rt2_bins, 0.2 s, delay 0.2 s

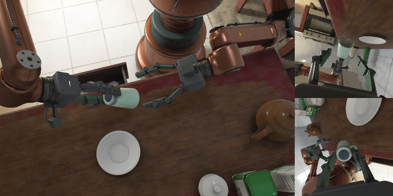R 530 -437 544, 0 70 -71, 0 -71 -70, 57. L 530 -320 528, 0 -96 -29, 100 0 0, 95. Camera 791 -378 1218, -32 8 -95, 24 97 0

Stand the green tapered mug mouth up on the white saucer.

0 128 128 128 128 128 128 168 129 114 123 128 128 129 91
